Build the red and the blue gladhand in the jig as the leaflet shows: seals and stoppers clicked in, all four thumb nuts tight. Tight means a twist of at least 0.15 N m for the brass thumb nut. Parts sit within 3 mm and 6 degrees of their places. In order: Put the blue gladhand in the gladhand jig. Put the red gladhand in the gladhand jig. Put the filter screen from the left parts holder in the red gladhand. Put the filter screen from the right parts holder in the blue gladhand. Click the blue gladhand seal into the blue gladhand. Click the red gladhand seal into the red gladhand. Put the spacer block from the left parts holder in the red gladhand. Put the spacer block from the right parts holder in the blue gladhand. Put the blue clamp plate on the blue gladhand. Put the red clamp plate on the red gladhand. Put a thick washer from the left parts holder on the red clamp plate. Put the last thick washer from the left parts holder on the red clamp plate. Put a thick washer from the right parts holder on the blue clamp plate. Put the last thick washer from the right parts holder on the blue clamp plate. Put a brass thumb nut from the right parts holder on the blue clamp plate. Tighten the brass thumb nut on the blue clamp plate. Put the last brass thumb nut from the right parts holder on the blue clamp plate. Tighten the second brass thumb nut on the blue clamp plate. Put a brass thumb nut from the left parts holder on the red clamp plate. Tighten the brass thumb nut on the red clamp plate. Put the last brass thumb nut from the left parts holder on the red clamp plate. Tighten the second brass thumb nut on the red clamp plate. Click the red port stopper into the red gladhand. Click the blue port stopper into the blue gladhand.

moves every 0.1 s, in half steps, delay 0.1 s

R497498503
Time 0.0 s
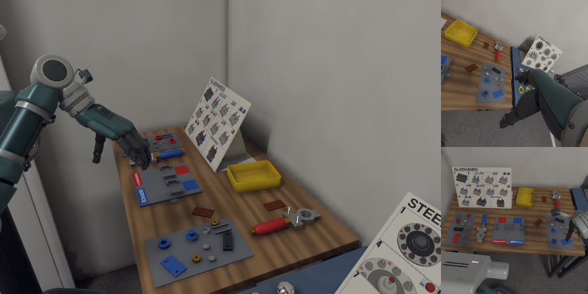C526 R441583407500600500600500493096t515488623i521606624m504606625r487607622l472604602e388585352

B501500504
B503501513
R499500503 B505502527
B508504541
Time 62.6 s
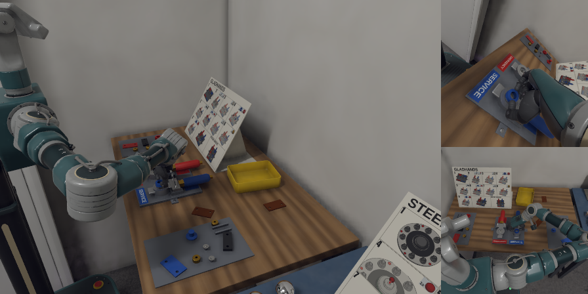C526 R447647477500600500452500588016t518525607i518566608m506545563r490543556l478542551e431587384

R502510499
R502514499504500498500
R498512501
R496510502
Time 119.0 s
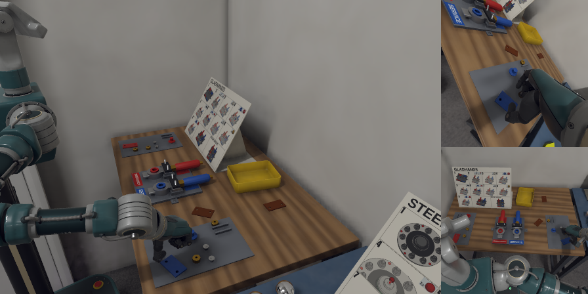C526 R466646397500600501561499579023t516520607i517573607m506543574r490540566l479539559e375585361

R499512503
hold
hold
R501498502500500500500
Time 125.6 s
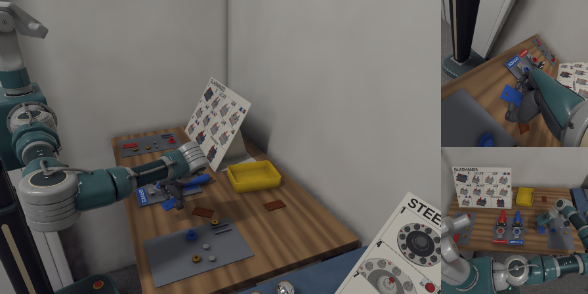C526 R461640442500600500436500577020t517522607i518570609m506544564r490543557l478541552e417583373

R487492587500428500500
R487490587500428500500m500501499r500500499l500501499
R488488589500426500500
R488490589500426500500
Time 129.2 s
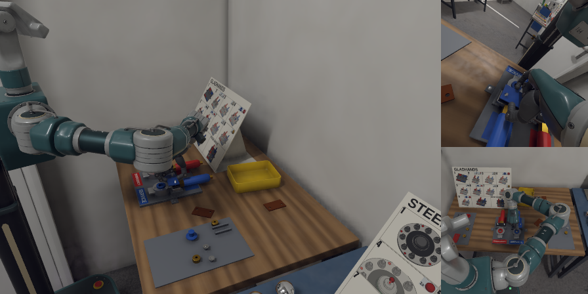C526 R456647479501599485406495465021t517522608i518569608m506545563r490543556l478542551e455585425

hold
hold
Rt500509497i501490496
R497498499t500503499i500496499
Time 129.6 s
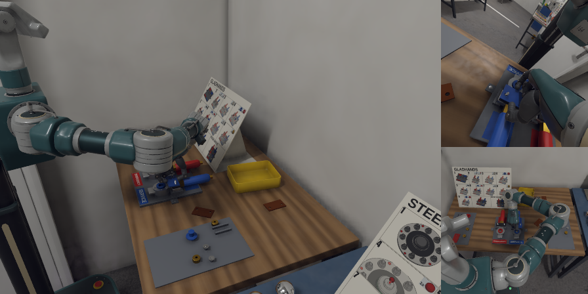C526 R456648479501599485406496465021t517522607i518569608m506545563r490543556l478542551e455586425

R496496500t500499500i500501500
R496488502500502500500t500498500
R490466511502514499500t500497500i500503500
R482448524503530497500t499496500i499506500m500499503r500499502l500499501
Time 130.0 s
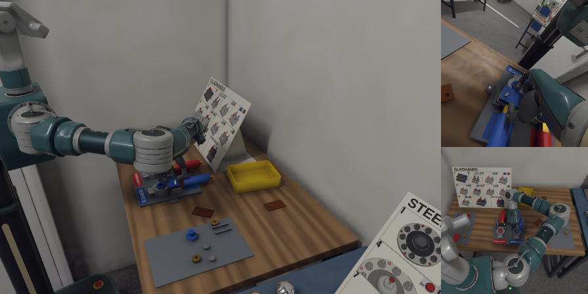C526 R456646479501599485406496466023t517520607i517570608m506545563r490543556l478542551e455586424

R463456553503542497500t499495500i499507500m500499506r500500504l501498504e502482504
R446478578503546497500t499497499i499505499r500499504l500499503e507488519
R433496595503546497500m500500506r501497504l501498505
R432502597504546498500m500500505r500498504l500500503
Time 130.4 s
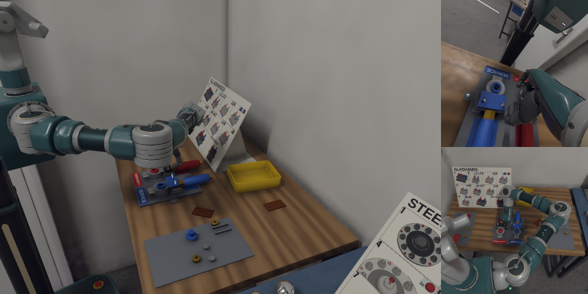C526 R448639491499599487400499494030t516516607i516577608m506544568r490542560l478541554e456582425

R432502597505546497500m500499505r500498504
R432504595505546497500r500500502l500500502e507504539
R432504597505546496500r500500502e506500537
R432504597505544496500e506500541
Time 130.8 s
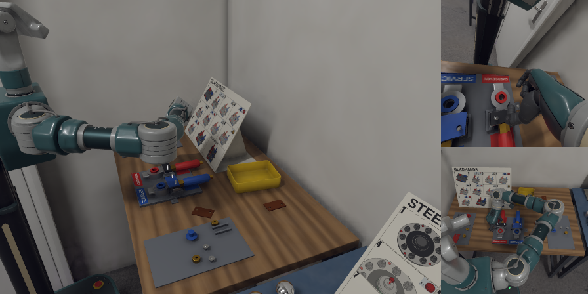C526 R435640510497599489403500525030t516516607i516578607m506543574r490540564l478540558e457584433

R432506597507544497500l501500501e505500548
R431506598507546497500r500501501e504492551
R432504597505546497500l501499501
R432502597505546496500
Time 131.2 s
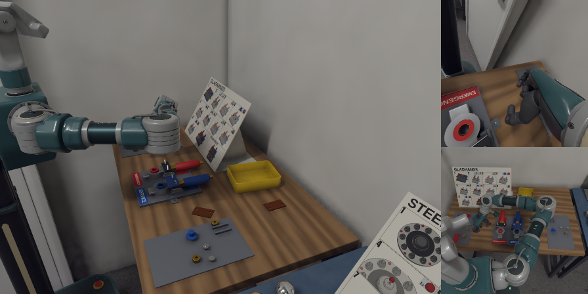C526 R423641529497600493415501553030t516516607i516578607m506543574r490540566l479540559e458583443

R432504595505544496500
R431504598506544495500e492470579
R431504598506546495500e485460591
R432506597506546495500e475454599
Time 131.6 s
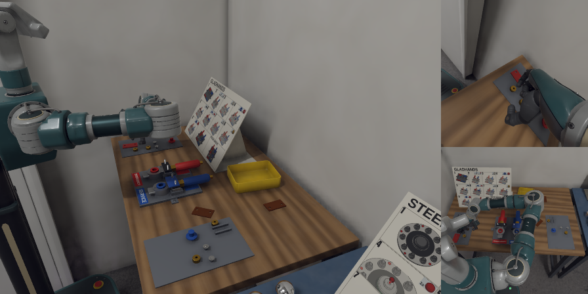C526 R410641549497600495436502576030t516516607i516578607m506543574r490540566l479539560e457579458

R434512592506546495500
R440524585506546495500
R459536559505540496500
R478544530505532497500
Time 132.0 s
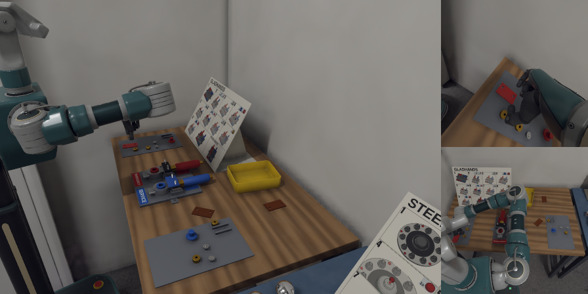C526 R397645567499600498465501594030t516516607i516578607m506543574r490540566l479539560e450571481

R493534508504518498500
hold
hold
hold
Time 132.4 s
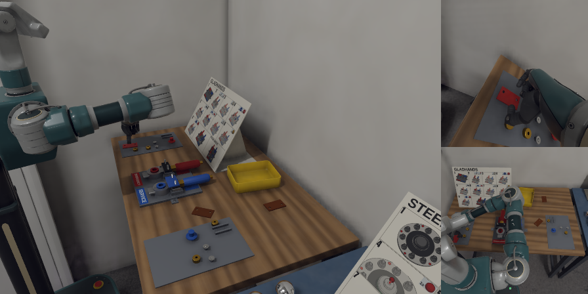C526 R396650568500600500473500596030t516516607i516578607m506543574r490540566l479539560e449574483

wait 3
R496516502
R496532502
R496536502e496520511
R496528502
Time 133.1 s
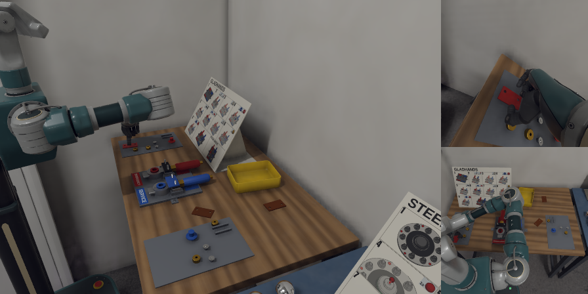C526 R396653569500600500473500596030t516516607i516578607m506543574r490540566l479539560e449576483

R496514502
hold
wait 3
R498502501
R498504501
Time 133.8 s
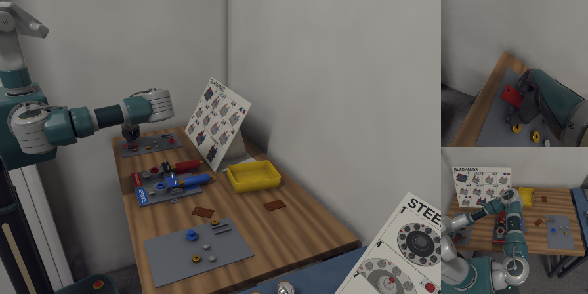C526 R396656569500600500473500596030t516516607i516578607m506543574r490540566l479539560e449578484

R498506501
R497508499
R497508499
R497500499
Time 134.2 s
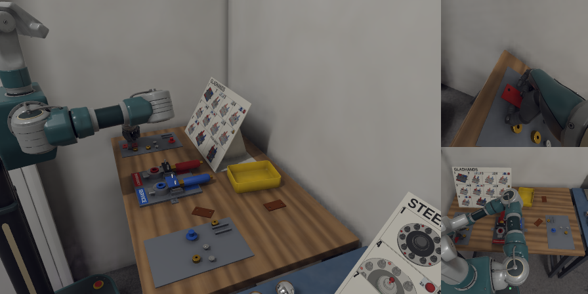C526 R396657569500600500473500596030t516516607i516577607m506543574r490540566l479539560e449579484

hold
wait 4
Rt500501500i500499501
Rt501505499i501495500
hold
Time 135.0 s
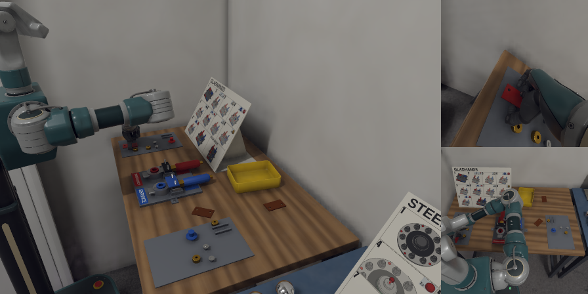C526 R396657569500600500473500596029t516517607i516577608m506543574r490540566l479539560e449579484

R497502499t501505500i501495500
Ri500495500
Ri500495500
Rt500497500i500498500
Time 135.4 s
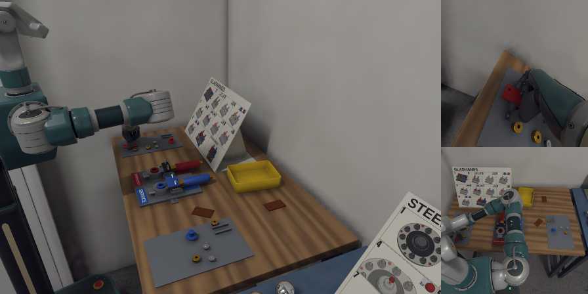C526 R396657569500600500473500596021t517522607i517571607m506543574r490540566l479539560e449579484

R498502501t500501499i501497499m500500499r500500499l500500499
Rt500502499m500500498r500500498l500501498
Rt500504499i500496499m500500497r500500497l500500498
Rm500500497l500500498
R498502501t500504499i501495499m500500497r500501498l500500498
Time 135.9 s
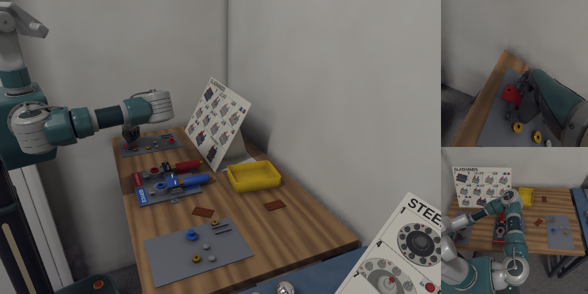C526 R396657569500600500473500596021t517521606i517570607m506543572r490540564l479539558e449579484

Ri501494499r500501498l500501498
Rt500505499i501493498m500500498r500501498l500501498
hold
Rt500506498i501492497m500501498r500500498l500500498
hold
Rt500508498i501491497m500501498r500501498l500501498
R498498501
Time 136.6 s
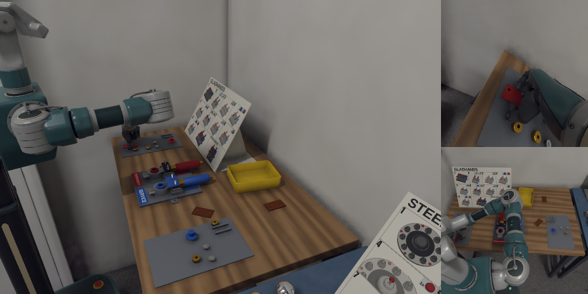C526 R396657569500600500473500596021t517522607i517570608m506544567r490541560l478540554e449579484

R498494501t500509497i502489496m500500498r499501498
R499482498500506500500t500511497i502488496m500500498l500500499
R502456495500520500500
R511436482502536499500t500512496i502488495m500500498r500501498l500501499
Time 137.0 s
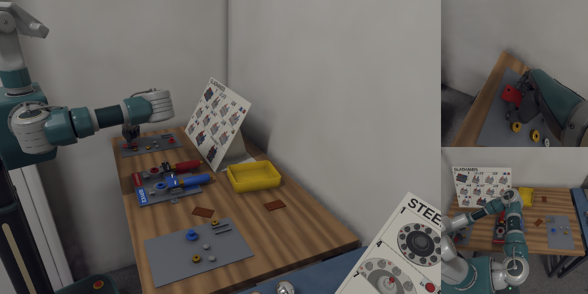C526 R396655569500600499475500597021t517522607i517569608m506545565r490542558l478541552e449578484

R530432460502548499500
R548446436500556500500e524474434
R563466422500556500500e523480426
R567482416500552500500e523488417
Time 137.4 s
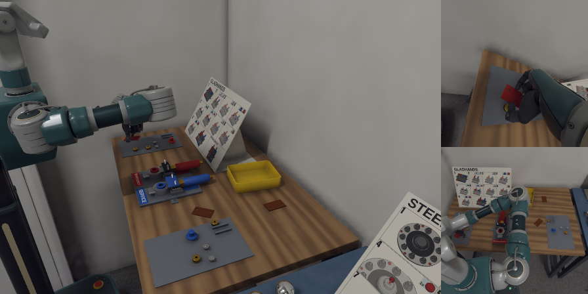C526 R404643560500600500509500600021t517522607i517569608m506545563r490543556l478542551e452574475

R568490414499550498500e519496416
R568490414497548499500e515496414
R568488414497548499500e509496414
R568488414498550501500e505496412
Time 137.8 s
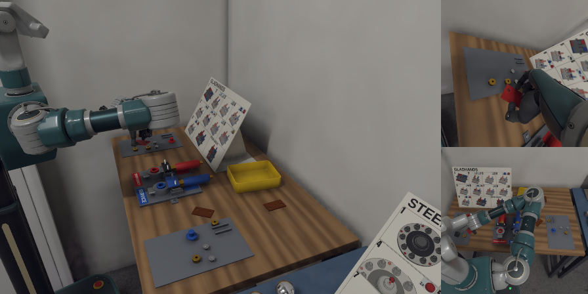C526 R420640540500600501546500589021t517522608i517569608m506545563r490543556l478542551e457572454

R568490414500550500500e502496409
R568490414499550498500e498496410
R568490414497548499500e491498414
R568490414497548499500e487500414
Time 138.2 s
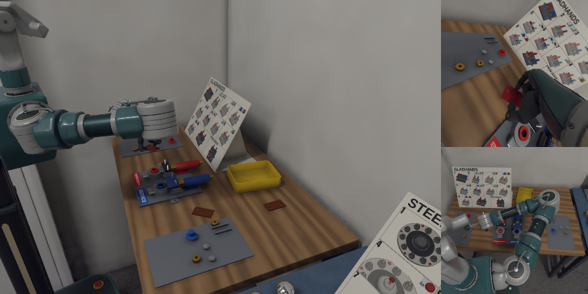C526 R432638525500600501570499571021t517522608i517569608m506545563r490543556l478542551e457571440

R566490414497548499500e484502417
R558498425497546499500e485506434
R538516449498540501500e493512466
R521526473500530500500e497516495
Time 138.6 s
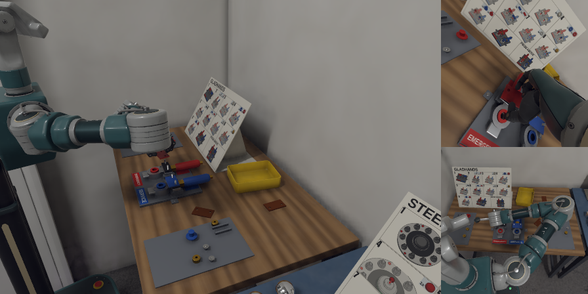C526 R445638508500600500591500542021t517522607i517569608m506545563r490543556l478542551e454572423

R507518492499516498500
hold
R496500500
hold
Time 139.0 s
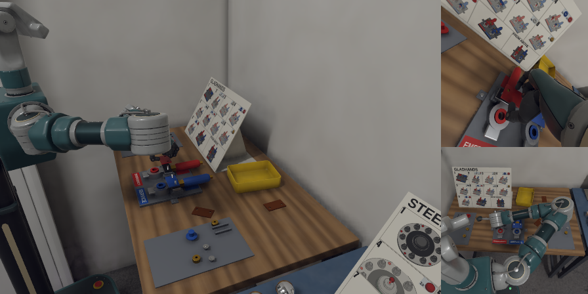C526 R447641507500600500593500536021t517522608i517569608m506545563r490543556l478542551e455573424

hold
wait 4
R498500501501500502500
R498504501503500503500
R496508502505500502500
